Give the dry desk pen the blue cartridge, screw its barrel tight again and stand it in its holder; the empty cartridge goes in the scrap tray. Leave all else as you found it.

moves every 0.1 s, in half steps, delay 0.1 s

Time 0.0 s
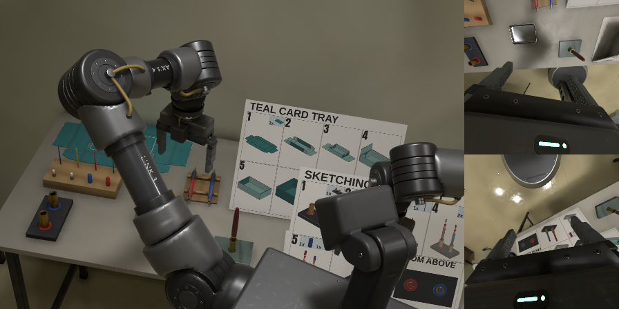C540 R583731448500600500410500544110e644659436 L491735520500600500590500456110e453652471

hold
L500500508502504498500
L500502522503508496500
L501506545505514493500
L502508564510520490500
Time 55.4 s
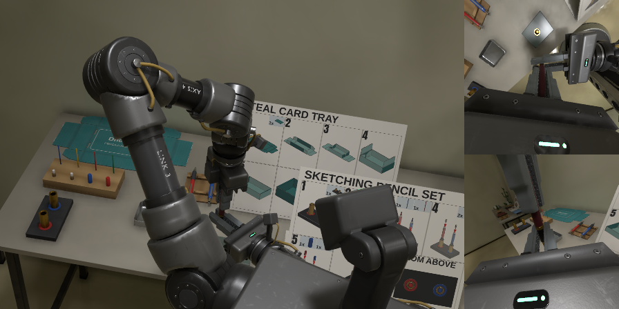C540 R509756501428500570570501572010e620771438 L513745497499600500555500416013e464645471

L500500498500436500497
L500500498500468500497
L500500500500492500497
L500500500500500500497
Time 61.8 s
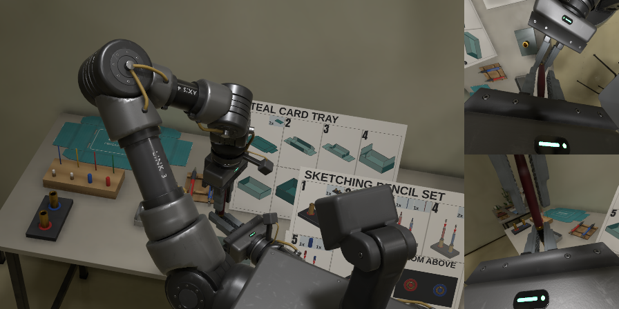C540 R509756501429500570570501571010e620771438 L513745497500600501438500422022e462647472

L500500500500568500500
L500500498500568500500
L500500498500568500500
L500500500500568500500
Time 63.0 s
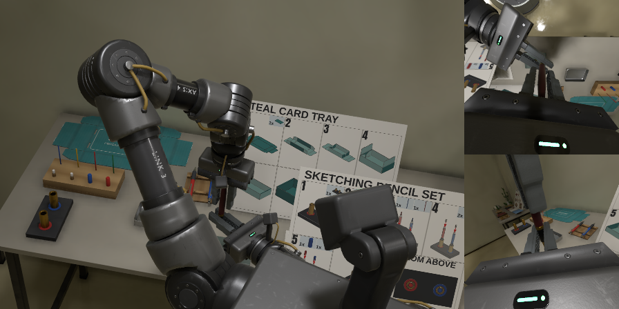C540 R509756501429500570570501571010e620771438 L513745497500600500415500552022e461647472

L500500498500530500500
hold
hold
hold
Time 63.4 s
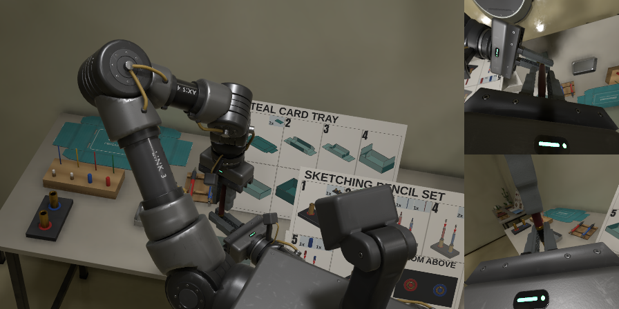C540 R509756501429500570570501571010e620771438 L514745497500600500419500559022e461647472

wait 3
L500500500500500500497
L500500500500500500497
hold
L500500500500500500497
hold
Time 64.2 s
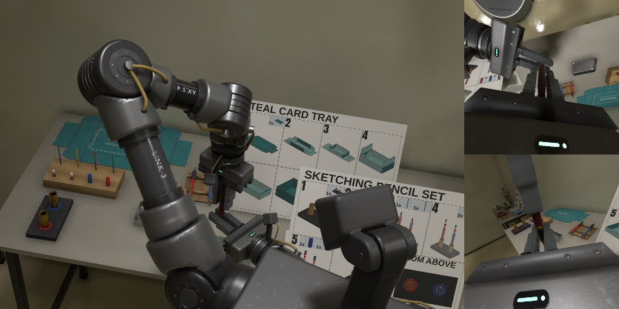C540 R509756501429500570570501571010e620771438 L513745497500600500419501559016e461647472

L500498500500500500497
hold
L500498498500500500497
hold
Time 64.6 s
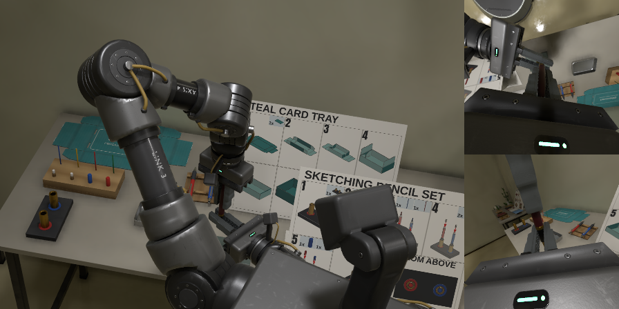C540 R509756501429500570570501571010e620771438 L513745497500600500419500559013e461647472

L502500498500500500497
L502500500500500500497
L502500500500500500497
L500498500500500500497
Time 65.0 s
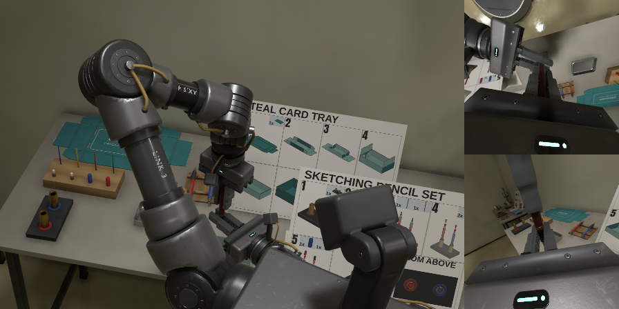C540 R509756501429500570570501571010e620771438 L513745497500600500419500559013e462647472

L500498498498500500497
L500498498498500500497
L500500500500500500497
hold
L500500500500500500497
L500498498500500500497
L500498498500500500497
L502498498500500500497
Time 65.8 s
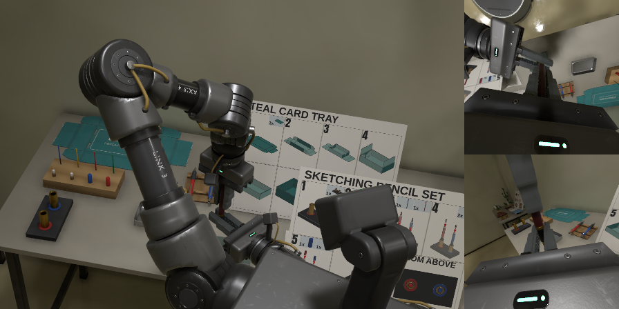C540 R509756501428500570570501571010e620771438 L513745497500600500419500559013e462647472

L502500500500500500497
L500500500500500500497
L500500500498500500497
L500498500498500500497
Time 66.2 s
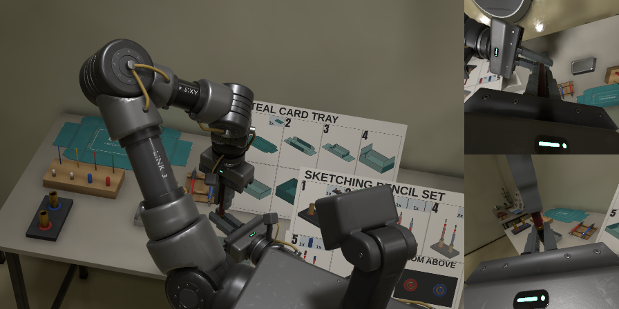C540 R509756501429500570570501571010e620771438 L513745497500600500419500559013e462647472

L500498498500500500497
hold
hold
L500500500500494498497
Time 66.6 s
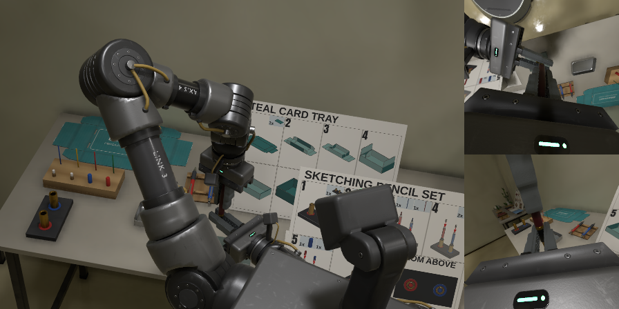C540 R509755501428500570570501572010e620771438 L513745497500600500419500559013e462647472

L500500500500466498497
L500500500500436500497
L502498500500418500500
L502498498500412500500
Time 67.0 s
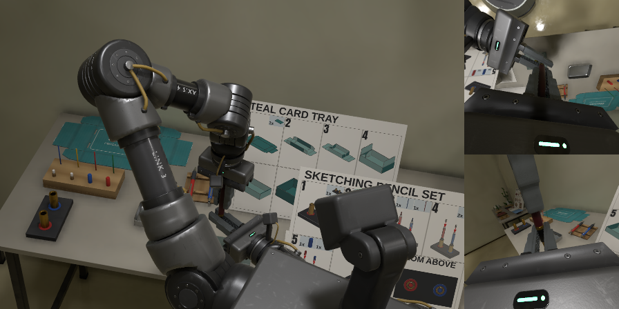C540 R509756501429500570570501571010e620771438 L513745497500600500406500534013e462647472

L502498498500410500497
L500500500500412500497
L500500500500412500497
L500498500500412500500
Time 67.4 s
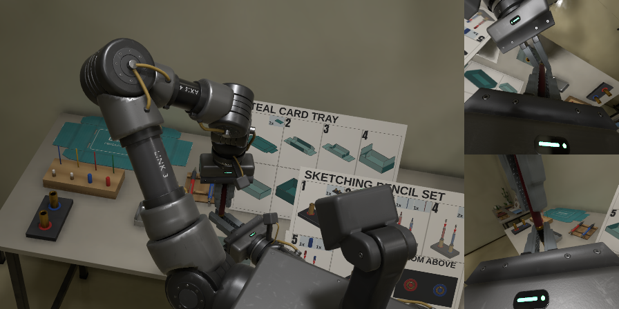C540 R509756501429500570570501571010e620771438 L513745497499600501403500475013e463646471

L500498498500412500500
L500498498500412498500
L500500498500412498500
L500500500500412500500
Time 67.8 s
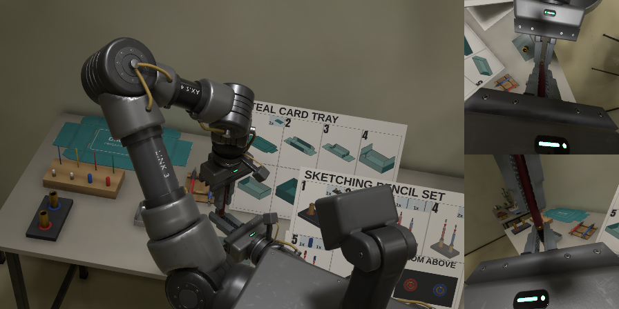C540 R509756501428500570570501572010e620771438 L513745497499600501440500420013e463646471

L500500500500412500500
L502498500500412500500
L502498500500412500500
L500498498500412500500
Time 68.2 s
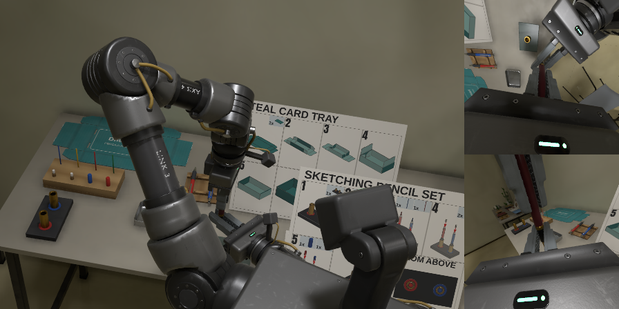C540 R509756501429500570570501571010e620771438 L513744497499600500495500400013e464645471

L500500498500412498497
L500500498500412498497
L500500500500412500500
L500498500500412500500
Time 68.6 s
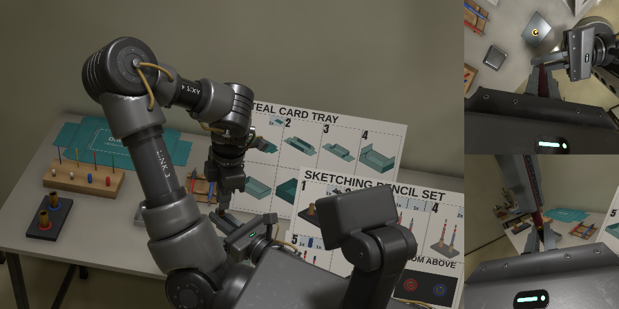C540 R509756501428500570570501572010e620771438 L513745497499600500552500415013e464645470

L502498500500418500497
L500500500500446500497
L500500500500476500497
L500500500500494500497
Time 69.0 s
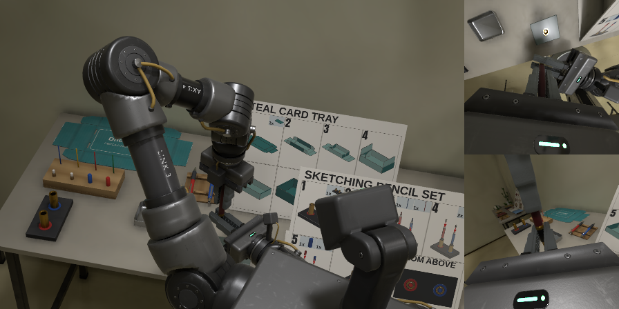C540 R509756501429500570570501571010e620771438 L513745497499600500581500441013e464644470

L500500498500500500497
L500500498500500500497
L500498498500500500497
hold
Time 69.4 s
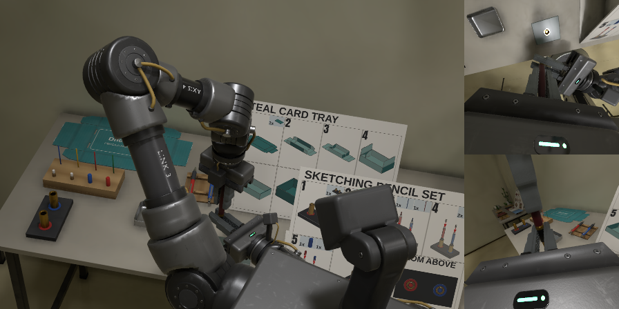C540 R509756501429500570570501571010e620771438 L513745497499600500581501442013e464644470

L500500500500500500497
L500498500
Le493508505
hold
L500496500e491510506
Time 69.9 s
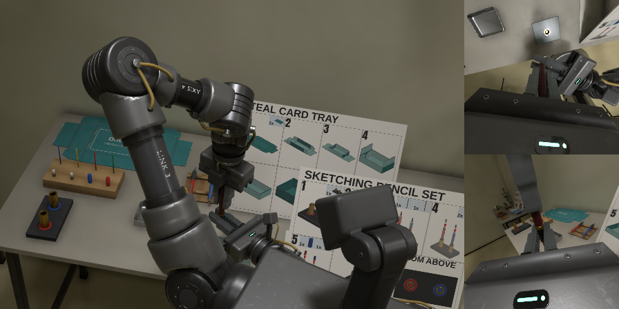C540 R509755501429500570570501571010e620771438 L513744497499600500581501442013e463645471

hold
R500500500 L500500500e502498498
hold
L500500498500500500497
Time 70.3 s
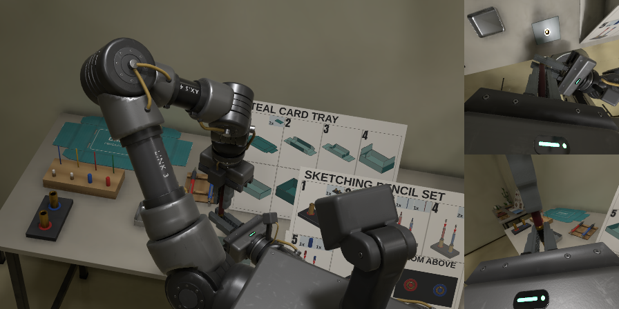C540 R509756501429500570570501571010e620771438 L513744497499600500581500442013e463645471

hold
hold
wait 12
L500500500500500500514
L500500500500500500509
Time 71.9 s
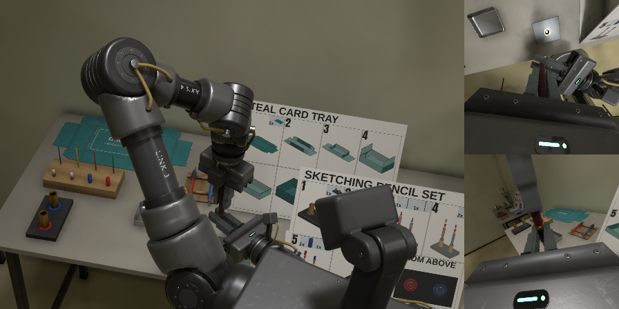C540 R509755501429500570570501571010e620771438 L513744497499600500581501442018e463645471

hold
hold
hold
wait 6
L500500498500514500500
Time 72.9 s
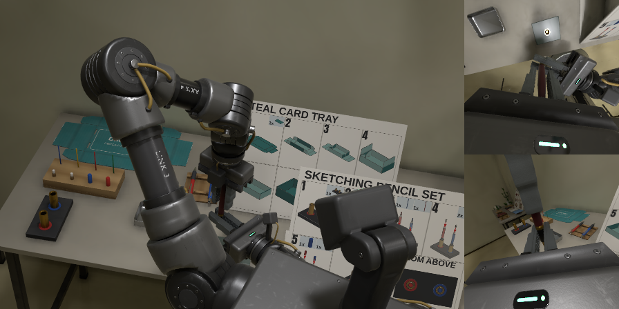C540 R509755501429500570570501571010e620771438 L513744497499600500581501442022e463645471

L500500498500538500500
L502498500500558500500
L502498500500568500500
L502500500500568500500
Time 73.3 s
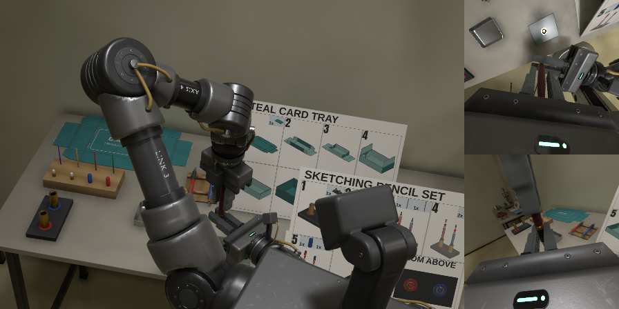C540 R509755501429500570570501571010e620771438 L513744497499600500563500422022e463645471

L500500500500568500500
L500500500500568500500
L500500500500568500500
L500500498500568500500
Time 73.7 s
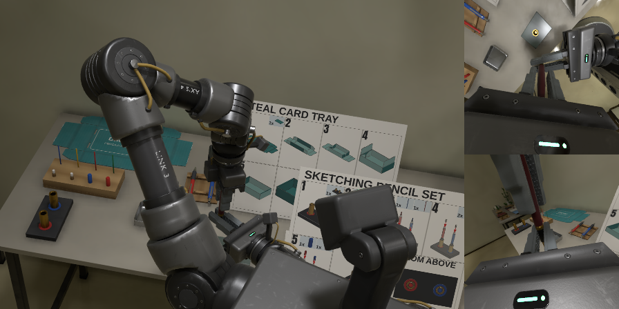C540 R509755501429500570570501571010e620771438 L513744497499600500521500402022e463645471

L500500498500568500500
L500498500500568500500
L500498500500568500500
L502500500500568500500
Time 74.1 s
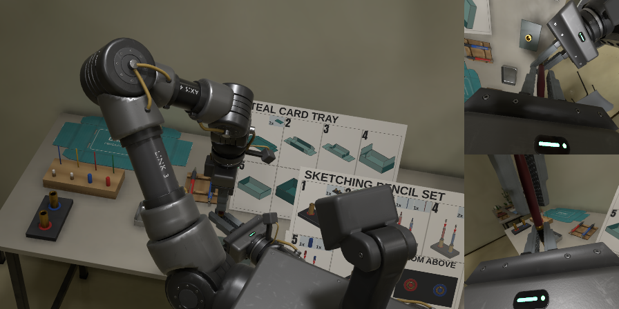C540 R509755501429500570570501571010e620771438 L513744497500600500475500403022e463646471

L502500500500568500500
L502500500500568500500
L500500500500568500500
L500500500500568500500
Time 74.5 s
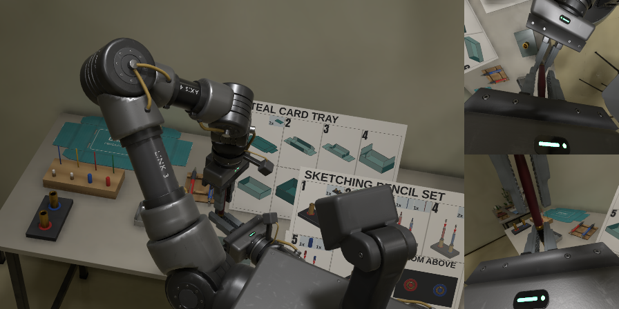C540 R509755501429500570570501571010e620771438 L514744497500600500434500425022e463646471

L500500500500568500500
L500500500500568500500
L500500500500568500500
L498498500500568500500
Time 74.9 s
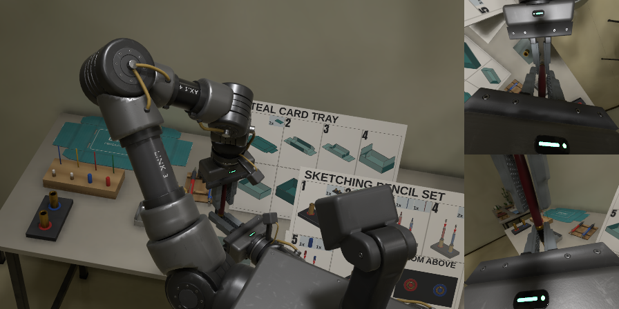C540 R509755501429500570570501571010e620771438 L514744497500600500407500462022e463646471

L500498500500568500500
L500500498500570500500
L500500498498570500500
L500500498498568500500
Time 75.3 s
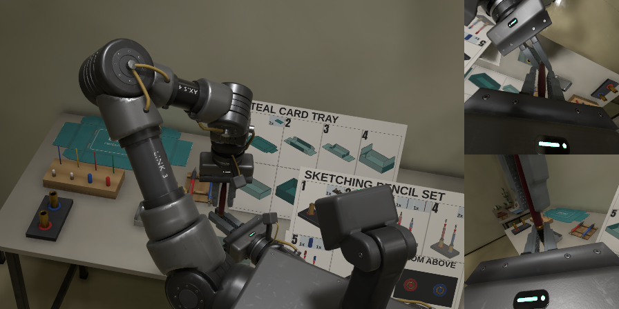C540 R509755501429500570570501571010e620771438 L513744497500600500401500514022e462646471

L500500500500568500500
L502500500500568500500
L502500500500554500500
L500498500500528500500
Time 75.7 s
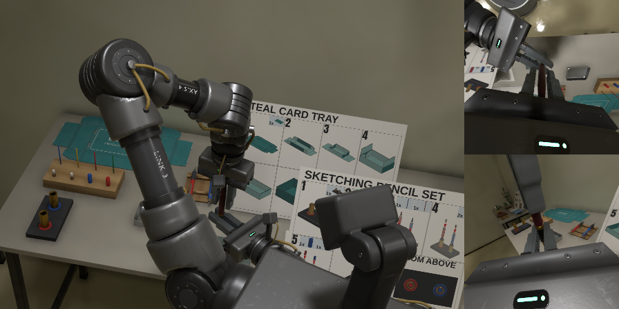C540 R509755501429500570570501571010e620771438 L514744497500600499417500555022e463646471

L500500498500508500500
hold
L500500500
hold
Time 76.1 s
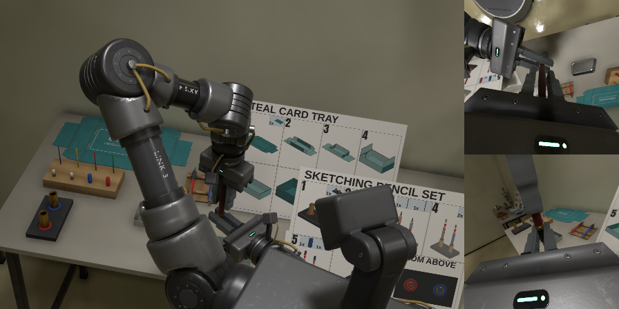C540 R509755501429500570570501571010e620771438 L514744497500600499419500558022e463646471

hold
hold
L500500498500500500497
L500500498500500500497
hold
